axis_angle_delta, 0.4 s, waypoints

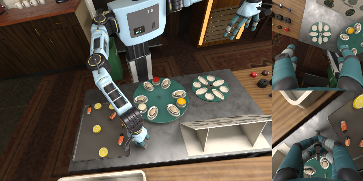R 623 -297 172, 0 0 -100, -81 -58 0, 0, tips 18 -3 129, 19 6 130, -19 11 131, -19 -10 131. L 451 355 427, 0 0 -100, 0 -100 0, 112, tips 19 66 131, 19 -66 131, -19 -66 131, -19 66 131. Base. Camera 864 -310 824, -63 14 -77, 39 91 -15

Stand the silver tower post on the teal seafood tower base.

right position: -1.7 1.5 9.9; rotation: -0.01 -0.07 1.00 1.5; thumb: 0.0 2.5 -1.8; index: 0.0 -3.8 -3.2; middle: 0.0 -4.0 -3.2; ring: 0.0 4.0 -3.3
left position: 0.0 0.0 0.0
